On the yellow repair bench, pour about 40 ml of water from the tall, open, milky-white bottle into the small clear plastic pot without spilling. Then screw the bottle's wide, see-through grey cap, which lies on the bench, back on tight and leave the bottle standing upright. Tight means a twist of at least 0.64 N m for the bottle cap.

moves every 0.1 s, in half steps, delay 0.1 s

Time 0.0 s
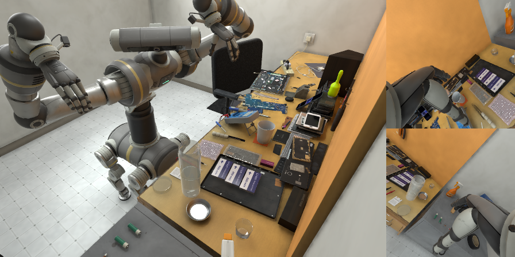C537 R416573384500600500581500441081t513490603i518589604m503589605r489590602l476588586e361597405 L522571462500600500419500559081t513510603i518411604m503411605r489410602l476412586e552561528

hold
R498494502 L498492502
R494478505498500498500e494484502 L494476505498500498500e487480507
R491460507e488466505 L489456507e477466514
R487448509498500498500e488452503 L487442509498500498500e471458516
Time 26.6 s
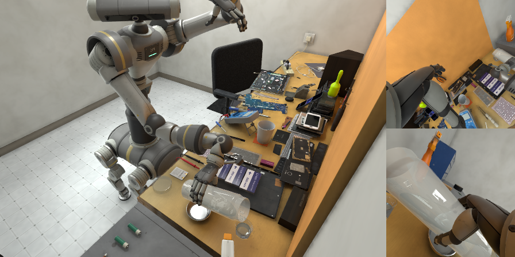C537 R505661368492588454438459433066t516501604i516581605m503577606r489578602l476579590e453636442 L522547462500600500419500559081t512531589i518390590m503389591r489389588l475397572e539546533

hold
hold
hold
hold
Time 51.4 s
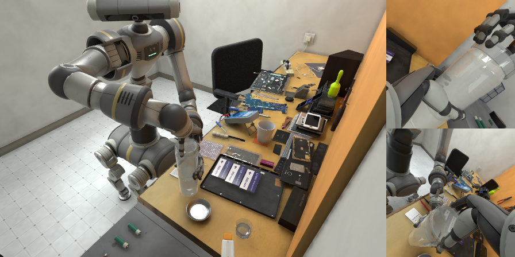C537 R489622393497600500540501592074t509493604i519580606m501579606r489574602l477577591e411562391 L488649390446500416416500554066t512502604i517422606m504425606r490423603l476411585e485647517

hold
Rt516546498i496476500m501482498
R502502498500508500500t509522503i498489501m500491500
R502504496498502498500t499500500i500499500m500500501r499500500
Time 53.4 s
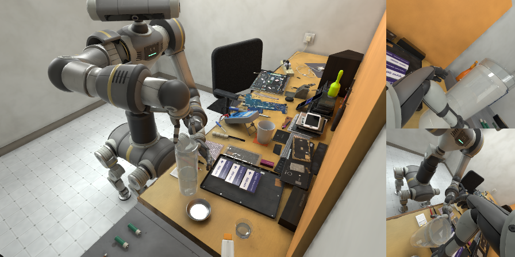C537 R483604391498600499506501600081t512478596i518601597m503601598r489602595l477596579e412556392 L498647407449500414414500551081t512521597i517399597m504400599r490401597l475397573e495650536

L532484557
L523488538
L512494521
hold
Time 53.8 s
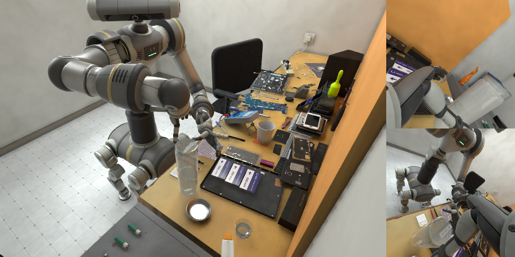C537 R482604391499600499505501600081t512478596i518601597m503601598r489602595l477597579e412557392 L504644418448500414414500552081t512522596i518399597m504398598r489398595l474395570e501649545

L500500500l501500501
Ll501501502
Ll501502503
hold
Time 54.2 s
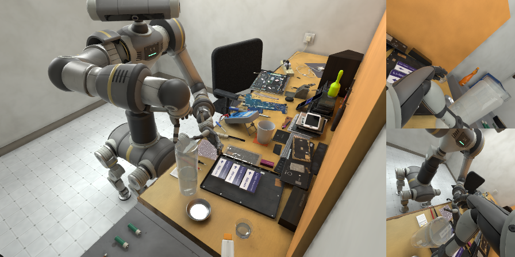C537 R482604391498600499506501600081t512478596i518601597m503601598r489602595l477597579e412557392 L504644418448500414414500552081t512522596i518399597m504398598r489398595l474396571e501649545

L500500500l501502502
Ll501502502
Ll501502502
Ll501502502
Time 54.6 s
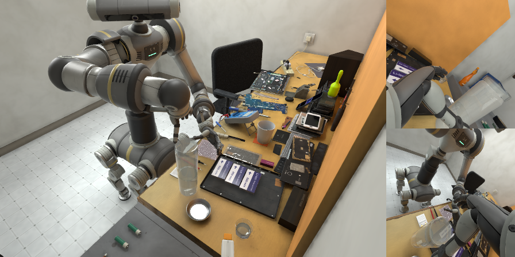C537 R482604391498600499506501600081t512478596i518601597m503601598r489602595l477597579e412557392 L504644418448500414414500552081t512522596i518399597m504398598r489398595l475398574e501649545

Ll501502503
Ll501502503
hold
hold
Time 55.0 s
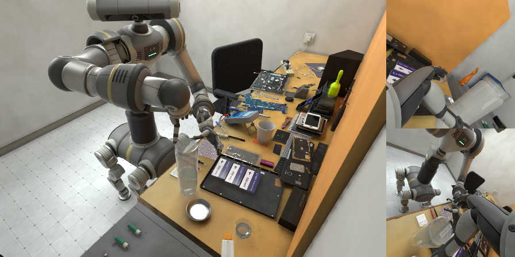C537 R482604391498600499506501600081t512478596i518601597m503601598r489602595l477597578e412557392 L504644418448500414414500552081t512522596i518399597m504398598r489398595l476401577e501649545

hold
hold
hold
hold
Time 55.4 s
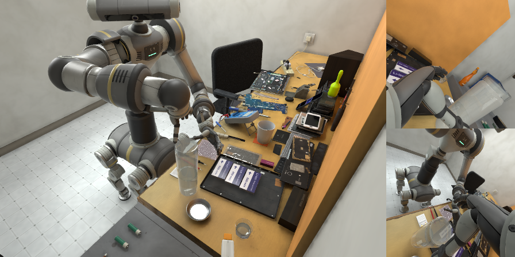C537 R482604391499600499506501600081t512478596i518601597m503601598r489602595l477598578e412557392 L504644418448500414414500552081t512522596i518399597m504398598r489398595l476401577e501649545

done
